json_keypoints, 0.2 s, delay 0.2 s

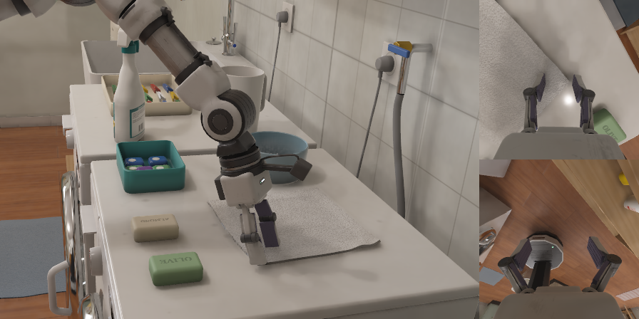R 679 -247 10, 0 0 -100, 0 -100 0, 96. L 622 559 25, 34 3 -94, 8 -100 0, 50. Camera 948 -196 502, -42 83 -37, 88 47 6
{"right": {"points": [679.4, -247.0, 129.7, 679.1, -189.2, 9.6, 679.1, -305.2, 9.8]}, "left": {"points": [581.0, 555.9, 138.0, 624.4, 524.6, 25.1, 618.7, 594.1, 25.1]}}

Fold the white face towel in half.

{"right": {"points": [679.2, -247.2, 129.7, 679.1, -189.2, 9.7, 679.1, -305.2, 9.7]}, "left": {"points": [581.2, 555.5, 133.0, 624.7, 524.1, 20.1, 619.0, 593.7, 20.2]}}
